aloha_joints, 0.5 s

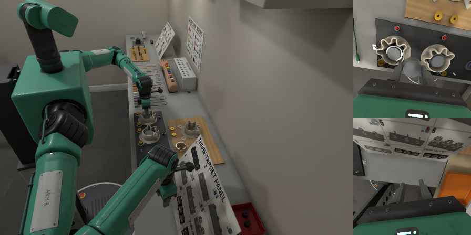R joints 119 98 -123 137 -95 90 -148, 337 -424 198, 0 0 -100, 15 -99 0, 38. L joints 68 51 -87 128 70 -88 68, 424 194 103, 0 0 -100, -15 -99 0, 49. Torso joints 690. Base. Camera 215 -825 900, 29 73 -62, 94 -34 3
[1.180, 0.892, -1.511, 2.228, 1.224, -1.530, 1.183, 0.44, 2.081, 1.715, -2.143, 2.399, -1.667, 1.579, -2.584, 0.35, 0.690, 0.000, 0.000, 0.000]

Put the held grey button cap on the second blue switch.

[1.180, 0.614, -1.528, 2.182, 1.201, -1.605, 1.402, 0.36, 2.081, 1.716, -2.143, 2.400, -1.667, 1.580, -2.585, 0.35, 0.690, 0.000, 0.000, 0.000]
